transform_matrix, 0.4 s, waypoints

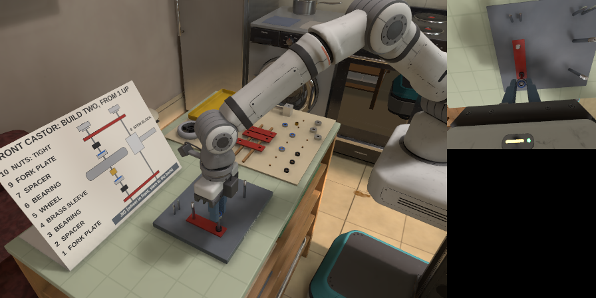R 414 559 885, 0 0 -100, 10 -100 0, 21. Camera 87 975 1453, 48 -65 -59, -81 -59 -1
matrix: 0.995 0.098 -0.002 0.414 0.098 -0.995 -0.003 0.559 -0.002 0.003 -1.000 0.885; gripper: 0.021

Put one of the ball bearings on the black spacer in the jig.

matrix: 0.995 0.098 -0.001 0.413 0.098 -0.995 -0.003 0.559 -0.001 0.002 -1.000 0.869; gripper: 0.011
